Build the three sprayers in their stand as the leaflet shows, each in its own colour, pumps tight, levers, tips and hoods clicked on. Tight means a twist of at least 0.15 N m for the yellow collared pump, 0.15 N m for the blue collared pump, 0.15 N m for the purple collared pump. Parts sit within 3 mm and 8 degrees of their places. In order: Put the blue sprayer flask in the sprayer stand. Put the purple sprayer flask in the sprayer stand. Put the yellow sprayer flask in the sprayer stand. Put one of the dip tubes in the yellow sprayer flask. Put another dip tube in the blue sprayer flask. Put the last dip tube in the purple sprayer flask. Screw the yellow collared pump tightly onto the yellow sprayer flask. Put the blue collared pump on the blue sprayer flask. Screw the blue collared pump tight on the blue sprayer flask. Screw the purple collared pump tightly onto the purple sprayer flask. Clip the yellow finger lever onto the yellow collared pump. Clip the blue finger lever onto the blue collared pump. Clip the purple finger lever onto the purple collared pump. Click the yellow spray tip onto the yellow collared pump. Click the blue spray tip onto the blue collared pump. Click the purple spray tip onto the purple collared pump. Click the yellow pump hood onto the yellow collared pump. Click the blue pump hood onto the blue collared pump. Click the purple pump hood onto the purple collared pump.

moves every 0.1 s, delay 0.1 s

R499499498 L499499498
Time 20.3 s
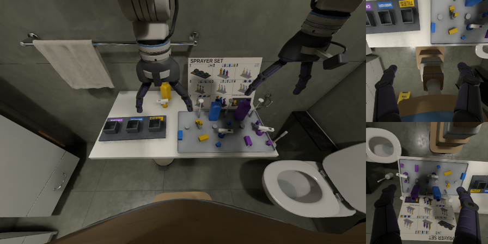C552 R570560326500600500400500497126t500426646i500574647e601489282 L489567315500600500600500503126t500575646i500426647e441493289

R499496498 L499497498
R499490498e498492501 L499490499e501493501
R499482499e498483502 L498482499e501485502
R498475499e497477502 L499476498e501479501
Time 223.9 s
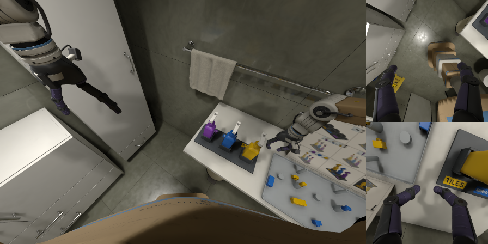C552 R622650322500600500405501531027t500478646i500522647e630545281 L435567314500600500600500503126t500575646i500426647e398488273

R497498500
hold
hold
hold
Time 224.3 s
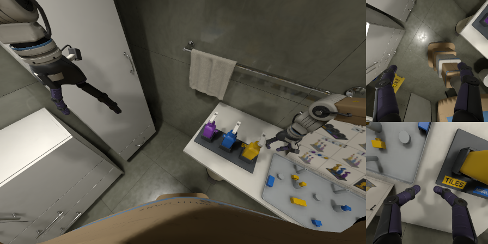C552 R622650323500600500405501531027t500478646i500522647e630545282 L435567314500600500600500503126t500575646i500426647e398488273

B500500497
B500500485
B500501468
B500501452
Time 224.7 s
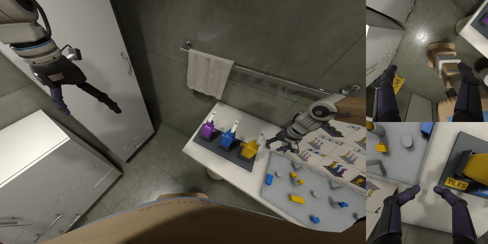C552 R622650323501600500405501531027t500478646i500522647e629545283 L436567314500600500600500503126t500575646i500426647e398488272

B500501440
B499501435
B499501435
B500500443
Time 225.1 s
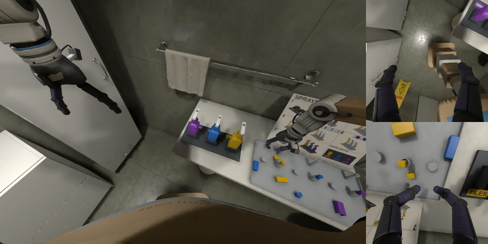C552 R622650322500600500405501531027t500478646i500522647e629545284 L435567314500600500600500503126t500575646i500426647e397487271

B500500454
B500500471
hold
hold
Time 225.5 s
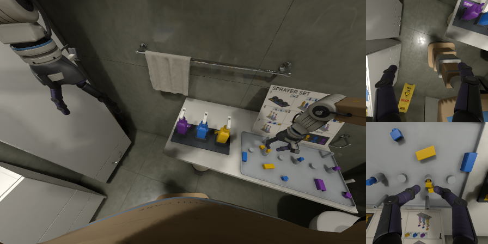C552 R622650323500600500405500531027t500478646i500522647e629545282 L435567314500600500600500503126t500575646i500426647e398488273

hold
hold
hold
R497499501
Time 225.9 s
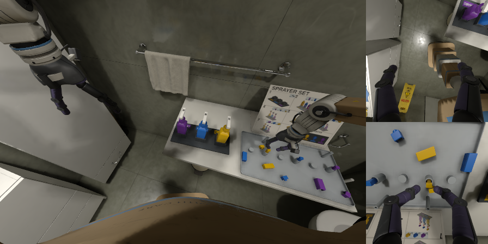C552 R622650323500600500405501531027t500478646i500522647e630545282 L435567314500600500600500503126t500575646i500426647e398488273

R495499503
hold
R498498500
hold
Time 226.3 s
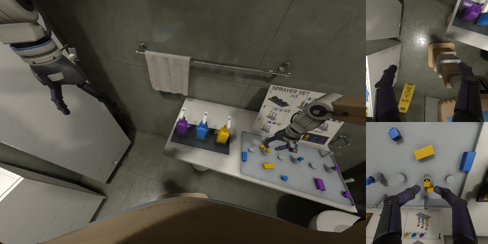C552 R621650324500600500405501531027t500478646i500522647e629545283 L435567314500600500600500503126t500575646i500426647e398488273

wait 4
R499498498
hold
hold
hold
R500507500500500501500
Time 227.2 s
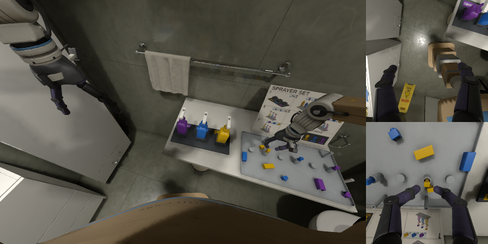C552 R621650324500600500405501531027t500478646i500522647e629545282 L435567314500600500600500503126t500575646i500426647e398488273

R500515501
R500516500
R499514499501499500500
R499507499
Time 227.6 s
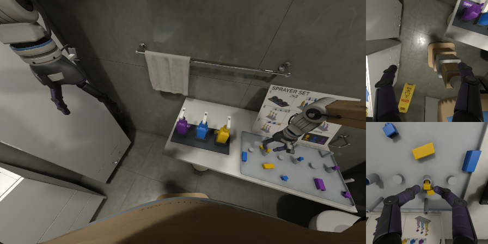C552 R621656324499600499405500531027t500478646i500522647e627548284 L435567314500600500600500503126t500575646i500426647e398488273

hold
R499498499
Rt500505500i500495500
hold
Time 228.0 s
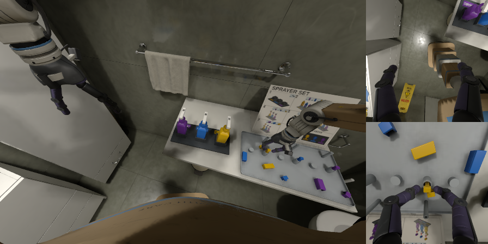C552 R621658324499600500405499530027t500478646i500521647e627550284 L435567314500600500600500503126t500575646i500426647e398488273

Rt500506500i500495500
Rt500506500i500495500
Rt500505500i500495500
Rt500506500i500494500
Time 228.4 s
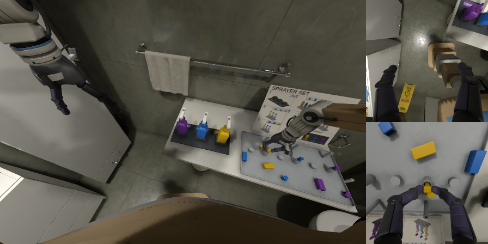C552 R621658324499600500405499530014t500485646i500516647e627550284 L435567314500600500600500503126t500575646i500426647e398488273

Rt500503499i500495498
Rt500506497i500491496
Rt500509495i500486493
Ri500487494
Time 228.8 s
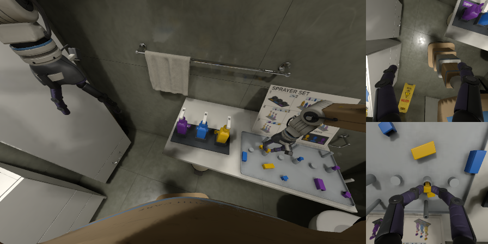C552 R621658324499600500405499530011t500486646i500515647e627549284 L435567314500600500600500503126t500575646i500426647e398488273

Rt500510496i500486494
Ri500486495
hold
hold
R499486499
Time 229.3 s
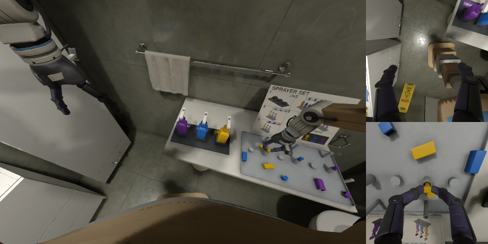C552 R621658324499600500405499530011t500487646i500514647e627549284 L435567314500600500600500503126t500575646i500426647e398487273

R499473499
R499466499
R499466498
R499478498
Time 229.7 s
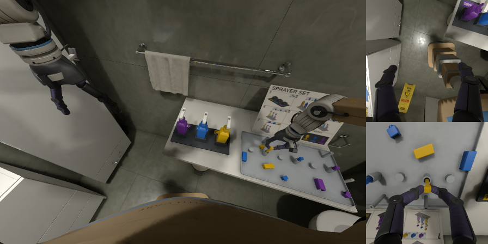C552 R621649324499600501405499530011t500487646i500515647e630545282 L435567314500600500600500503126t500575646i500426647e398488273

R499491499
hold
hold
R492493502500490500500
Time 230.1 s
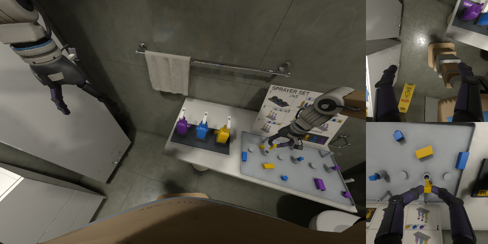C552 R621644324499600500405499530011t500487646i500515647e631542280 L435567314500600500600500503126t500575646i500426647e398488274

R484487505500478500500
R475481509500464500500e488485516
R469477512499455500500e484486520
R465473514499449500500e480487521
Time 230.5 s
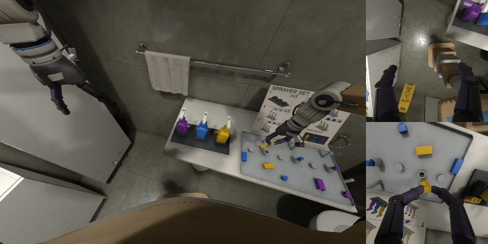C552 R615640327499600500400499500011t500487646i500515647e628539283 L435567314500600500600500503126t500575646i500426647e398488274

R463473514499446500500
R463472514499446500500
R463472514499446500500
R464473514499446501500
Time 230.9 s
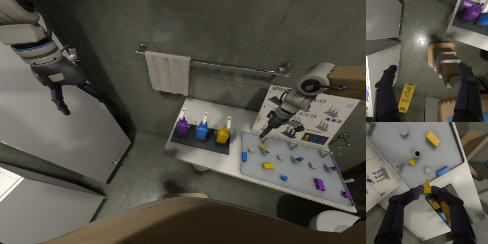C552 R600629333500600498429499430011t500487646i500515647e620532292 L436568314500600500600500503126t500575646i500426647e398488273

R464473514499446501500
R464473514499446501500e465478517
R463472515499445501500e463481516
R463472515499445502500e464486514
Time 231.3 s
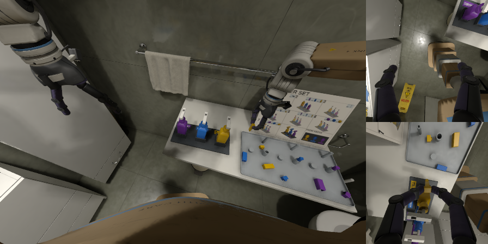C552 R585618340501600497501497400011t500487646i500515647e608523299 L436567314500600500600500503126t500575646i500426647e398488273

R463473514499446502500e462485512
R465478513499447502500
R467483513500450502500e462492509
R474490510500460501500e469499507
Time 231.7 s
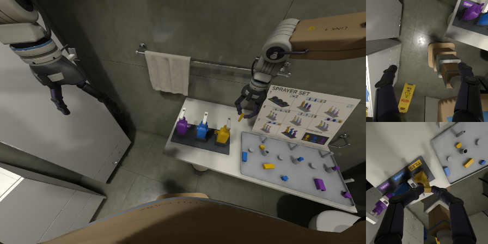C552 R570607347501600496572496431011t500487646i500515647e593517304 L436567314500600500600500503126t500575646i500426647e398488273

R482496506500472501500
R491499502500485501500
hold
hold
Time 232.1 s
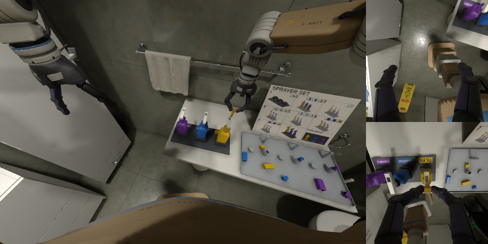C552 R562605350502600496595497468011t500487646i500515647e584515306 L436567314500600500600500503126t500575646i500426647e399487273

R501499498500500500500
hold
hold
hold
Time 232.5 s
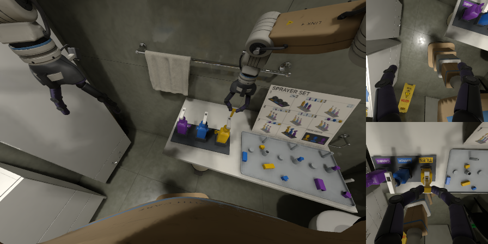C552 R562605350502600496595497469011t500487646i500515647e584516306 L436567314500600500600500503126t500575646i500426647e398487273

hold
R502499498
R502500498
hold
R501499498
